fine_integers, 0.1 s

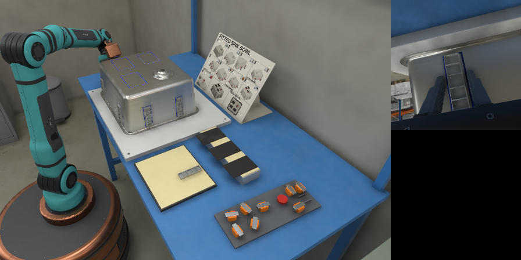R 536 156 62, -19 -77 -61, 97 -24 0, 36. Base. Camera -125 -1105 794, 54 56 -63, 71 -70 0
53581,15585,6207,19019,14871,-9400,3628,0,0,0

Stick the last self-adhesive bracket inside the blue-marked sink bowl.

53681,15885,6181,19010,14870,-9404,3628,11,15,4
